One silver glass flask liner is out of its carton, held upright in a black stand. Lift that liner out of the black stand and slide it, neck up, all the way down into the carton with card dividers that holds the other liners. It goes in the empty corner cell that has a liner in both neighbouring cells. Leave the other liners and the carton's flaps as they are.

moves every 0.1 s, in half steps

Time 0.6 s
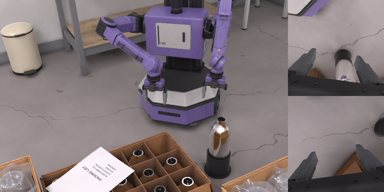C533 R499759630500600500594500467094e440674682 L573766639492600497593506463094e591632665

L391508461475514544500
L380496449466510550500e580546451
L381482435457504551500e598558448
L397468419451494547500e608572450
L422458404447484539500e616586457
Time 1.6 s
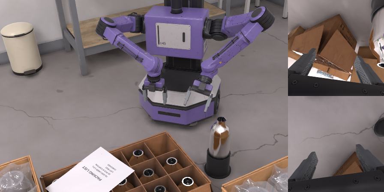C533 R499759630500600500594500467094e440674682 L548756604463567435593522469094e632664650

L616502450494448479500e577594528
L617512472504452476500e564580530
L608518488510460478500e552566532
L589518498511468480500e536550525
L564514505509476486500e525536519
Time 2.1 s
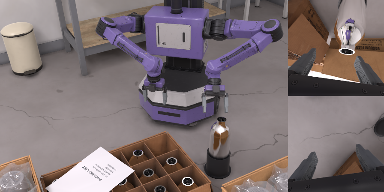C533 R499759630500600500594500467094e440674682 L572758597497571429600506502094e646682656

L538508506505486491500e511518510
hold
hold
L500500500
hold
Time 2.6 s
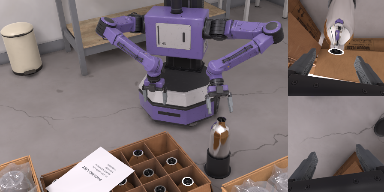C533 R499759630500600500594500467094e440674682 L577759598504572431600502509094e648684657

hold
L501508492
L502518482500500500481
L502530469
L502534463500500500481
